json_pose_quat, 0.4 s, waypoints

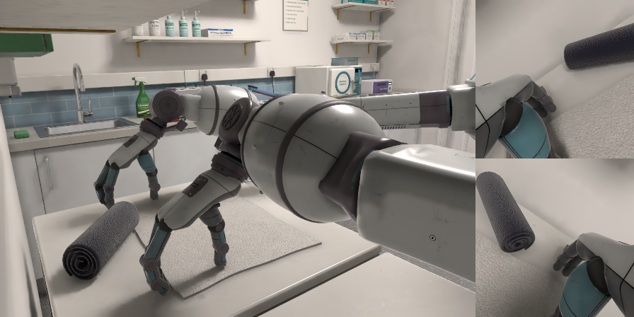R 1031 25 883, 1 0 -100, 72 70 1, 90, tips 21 2 154, 30 113 155, 6 113 154. L 783 296 875, 0 0 -100, -72 -69 1, 90, tips 22 -3 154, 30 -113 155, 6 -113 154. Camera 590 792 1200, 20 -95 -26, -98 -20 -3
{"right": {"position": [1.031, 0.025, 0.883], "rotation": [0.003, 0.390, 0.921, 0.004], "gripper": 0.090, "thumb": [0.021, 0.002, 0.154], "index": [0.030, 0.113, 0.155], "middle": [0.006, 0.113, 0.154]}, "left": {"position": [0.783, 0.296, 0.875], "rotation": [0.003, 0.920, -0.392, -0.001], "gripper": 0.090, "thumb": [0.022, -0.003, 0.154], "index": [0.030, -0.113, 0.155], "middle": [0.006, -0.113, 0.154]}}

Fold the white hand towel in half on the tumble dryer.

{"right": {"position": [1.033, 0.026, 0.880], "gripper": 0.091, "thumb": [0.021, 0.002, 0.153], "middle": [0.006, 0.114, 0.154]}, "left": {"position": [0.784, 0.298, 0.872], "rotation": [0.003, 0.920, -0.393, -0.001], "gripper": 0.091, "thumb": [0.022, -0.003, 0.153], "index": [0.030, -0.114, 0.155], "middle": [0.006, -0.114, 0.154]}}
